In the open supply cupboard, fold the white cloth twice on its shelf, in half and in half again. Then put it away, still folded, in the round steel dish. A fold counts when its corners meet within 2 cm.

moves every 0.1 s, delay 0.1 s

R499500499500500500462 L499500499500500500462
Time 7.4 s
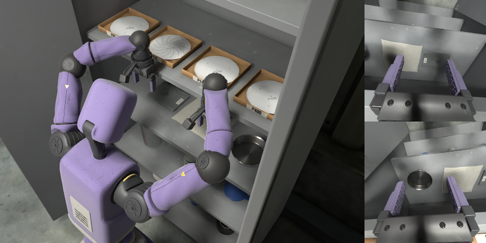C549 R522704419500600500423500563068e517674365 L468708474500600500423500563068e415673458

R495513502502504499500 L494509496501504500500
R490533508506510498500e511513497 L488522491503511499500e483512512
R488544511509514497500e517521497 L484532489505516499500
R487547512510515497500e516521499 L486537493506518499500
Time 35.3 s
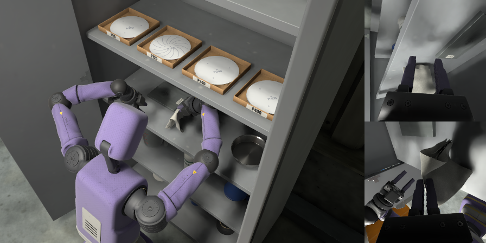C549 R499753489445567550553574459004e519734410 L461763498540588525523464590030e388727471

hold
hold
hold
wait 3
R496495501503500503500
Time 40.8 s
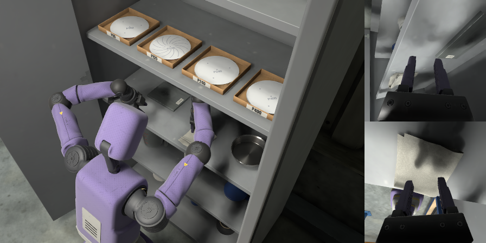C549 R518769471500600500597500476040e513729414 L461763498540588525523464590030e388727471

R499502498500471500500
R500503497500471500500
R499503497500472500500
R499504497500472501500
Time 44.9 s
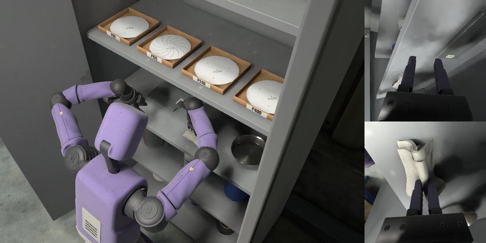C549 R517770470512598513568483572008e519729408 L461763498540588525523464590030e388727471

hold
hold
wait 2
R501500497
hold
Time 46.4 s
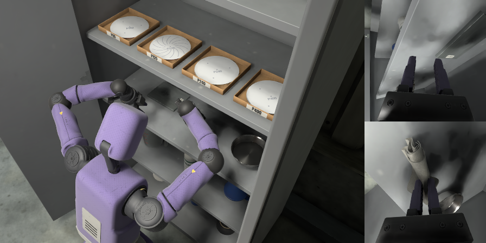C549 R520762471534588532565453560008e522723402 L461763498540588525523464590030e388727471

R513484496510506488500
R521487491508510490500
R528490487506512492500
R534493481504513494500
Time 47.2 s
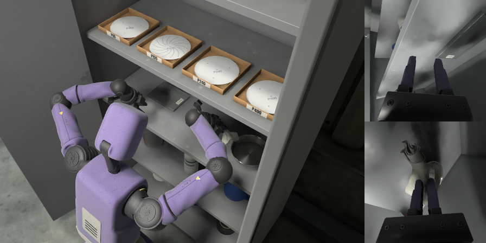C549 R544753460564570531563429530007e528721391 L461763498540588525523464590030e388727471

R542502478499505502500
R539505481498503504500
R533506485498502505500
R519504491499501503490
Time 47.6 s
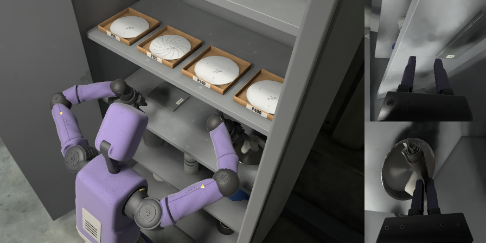C549 R562755451564572525568431526005e532723382 L461763498540588525523464590030e388727471

R505500496
hold
R499499499
hold
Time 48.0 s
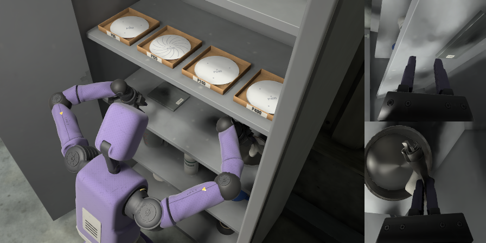C549 R567756449563574524570433526004e533724381 L461763498540588525523464590030e388727471

hold
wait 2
R498499499
R498499500
hold
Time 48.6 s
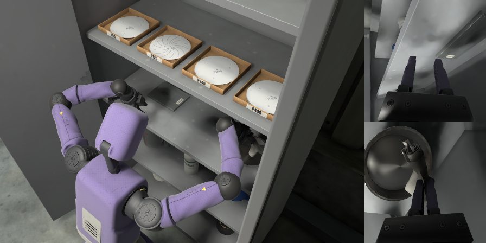C549 R567756449563574524569433526004e532724381 L461763498540588525523464590030e388727471

hold
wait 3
R500504499497500507500
R500509499495500513500
R500511499494500515500
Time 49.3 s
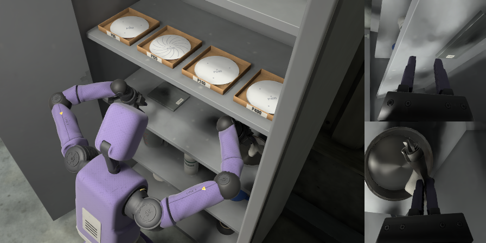C549 R567756449559577522572437527004e532724382 L461763498540588525523464590030e388727471

R500511499494500516500
R499512499494500516500
R498513498495500514500
R498513498497500510500
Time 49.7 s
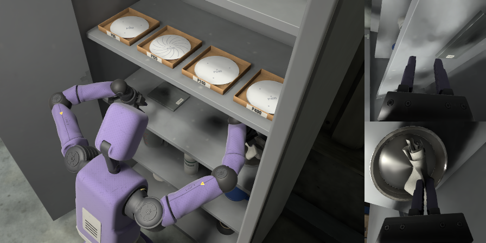C549 R567762450539591514585459532004e531726389 L461763498540588525523464590030e388727471

R499512498498500505500
R499507498499500502500
hold
hold
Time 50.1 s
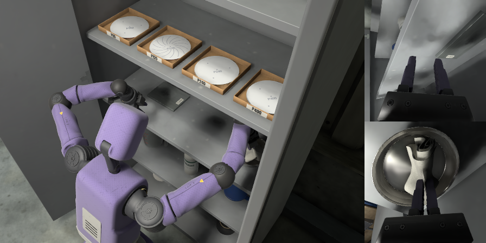C549 R567767450529595511589469533004e530728393 L461763498540588525523464590030e388727471

R499500498
hold
R499500497
hold
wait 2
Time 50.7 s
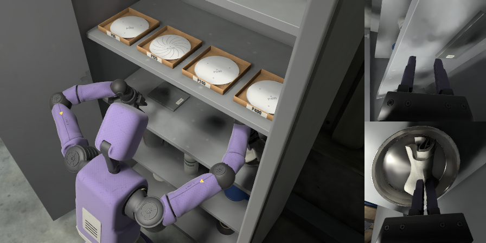C549 R567767449529595511589469533004e530729393 L461763498540588525523464590030e388727471

R498496497504506502500
R498492496508513503500
R498491496508515503500
R498493497508516503500
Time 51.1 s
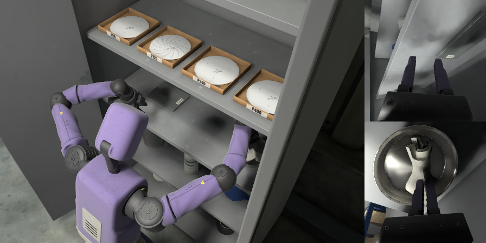C549 R567765449528595515593469519004e531728391 L461763498540588525523464590030e388727471

R498495498507516503500
R498496497507516503500
R498497497507516504500
R498498497506516505500
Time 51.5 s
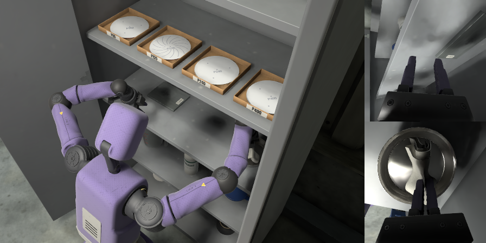C549 R567763448528594518596473493004e531727388 L461763498540588525523464590030e388727471

R498499498506516505500
R499499498507515506500
R499498497507515506500
R498498497507515506500
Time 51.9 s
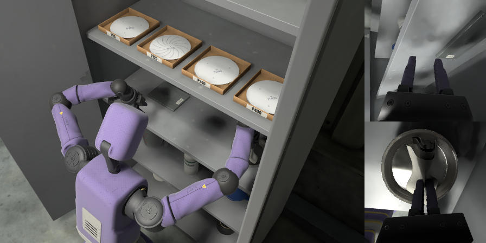C549 R567762448524595521593483468004e532728387 L461763498540588525523464590030e388727471

R498499498507515505500
R499500498507514505500
R499499498505509503500
hold
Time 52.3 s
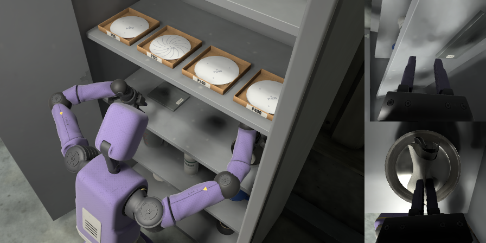C549 R566762448522594526585495447004e533728385 L461763498540588525523464590030e388727471

hold
hold
hold
hold
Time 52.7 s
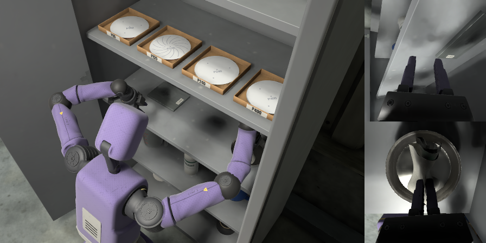C549 R566762448522594526584495446004e533728384 L461763498540588525523464590030e388727471

hold
hold
hold
R499500498
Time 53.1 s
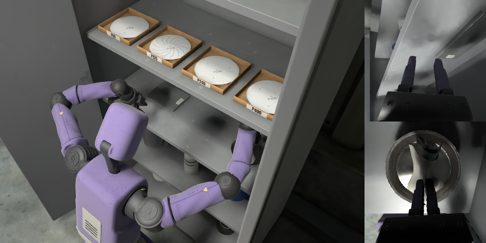C549 R566762448522594526584495446004e533728384 L461763498540588525523464590030e388727471

R499504498
R500507497
R500508496
R498508497
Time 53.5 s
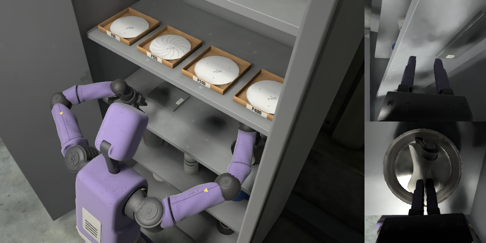C549 R567764447522594526584495446004e533729384 L461763498540588525523464590030e388727471

R497508498500500501500
R496508498
R495508499501500501500
R495507500501500501500
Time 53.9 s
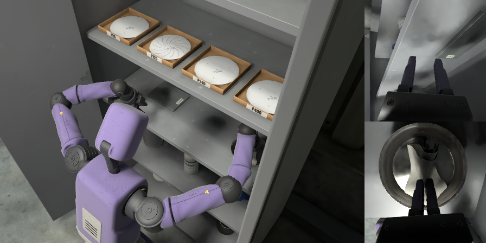C549 R566768447522594526584496447004e534731382 L461763498540588525523464590030e388727471

R496503499
hold
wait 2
R499500499
R499500499500500500540
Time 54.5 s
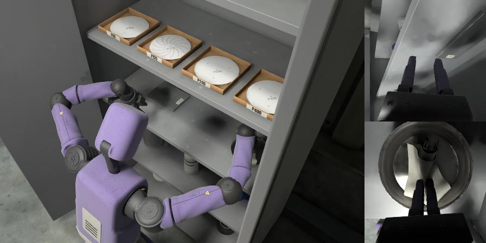C549 R565769447521594527584497447004e534732382 L461763498540588525523464590030e388727471

R499502499500500500540
R499504499500500500540
R499502498500500500539
R499500498
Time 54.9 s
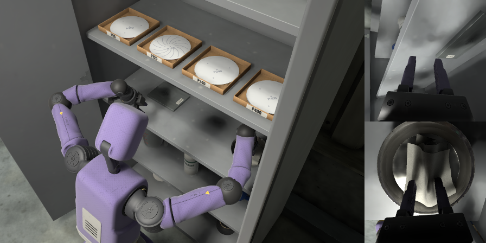C549 R565771447521594527585496447037e534732382 L461763498540588525523464590030e388727471

hold
R499498499
R500491500
R500483500500500499500
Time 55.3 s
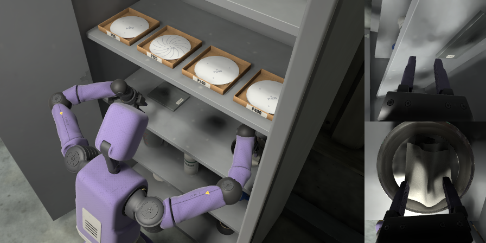C549 R565770447521594527585496447055e534732382 L461763498540588525523464590030e388727471

R501481500
R501484500500501499500
R500491499
hold
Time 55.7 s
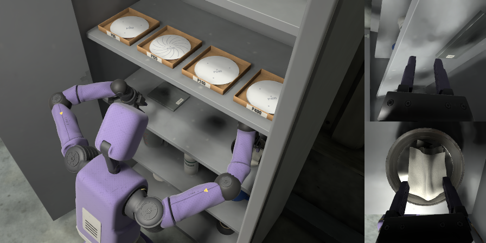C549 R565763448522594526584495446055e533729384 L461763498540588525523464590030e388727471

R499499498
hold
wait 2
R499499497494490495479e496494507
R498499496488480491500
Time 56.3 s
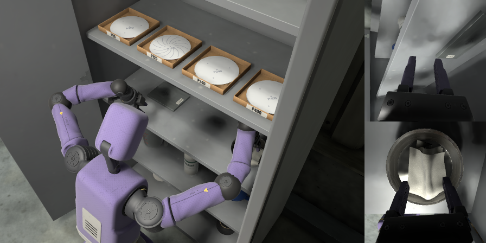C549 R565763448523594526585494448055e533729384 L461763498540588525523464590030e388727471

R498498496487477489500
R498498495488477489500
R497499494489477491500
R497499494489476492500
